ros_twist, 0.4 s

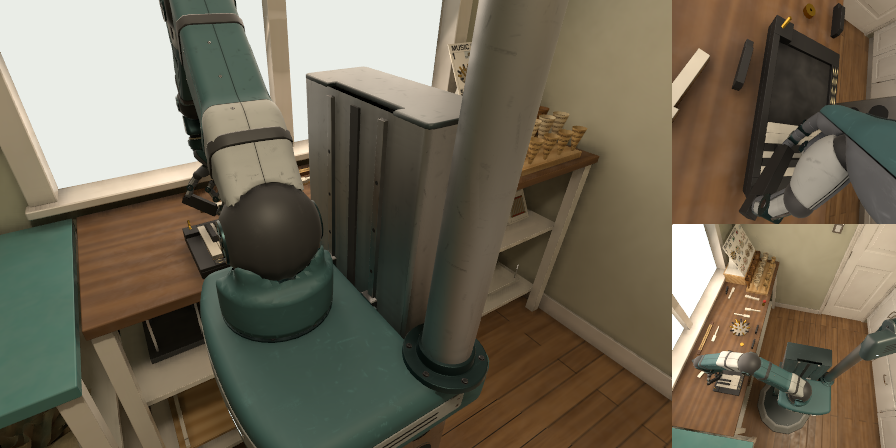R 33 -536 102, 52 -15 -84, -65 57 -50, 45, tips 15 6 124, 15 88 125, 7 45 63. Base. Camera 184 358 574, -43 -73 -54, -86 51 0

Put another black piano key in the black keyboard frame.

twist: {linear: {x: -0.067, y: 0.060, z: 0.002}, angular: {x: 0.30, y: 0.22, z: -0.89}}
gripper: {position: 0.029}
thumb: {thumb_x: 0.000, thumb_y: 0.000, thumb_z: 0.000}
index: {index_x: 0.000, index_y: 0.000, index_z: 0.000}
middle: {middle_x: 0.000, middle_y: 0.000, middle_z: 0.000}
cmd_vel: {linear: {x: 0.000, y: 0.000}, angular: {z: 0.000}}
